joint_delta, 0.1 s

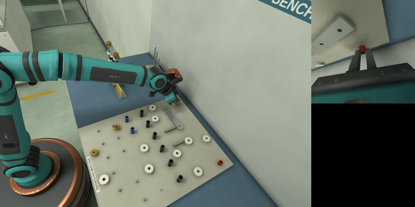R joints 21 11 98 -11 33 17, 831 -324 40, 54 -32 -78, 51 86 0, 16. Base. Camera 304 -654 701, 48 45 -75, 76 -64 10

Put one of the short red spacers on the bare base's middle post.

R482488468493546514484 B500500500
